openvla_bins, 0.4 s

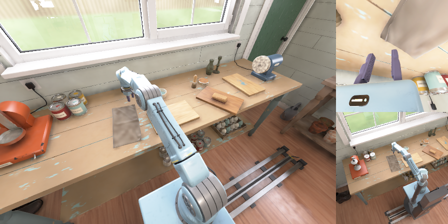R -278 -90 908, -7 69 72, -38 65 -66, 40. Base. Camera 1526, 0 -71 -70

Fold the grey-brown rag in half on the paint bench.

121 143 143 128 112 115 26 128 128 128
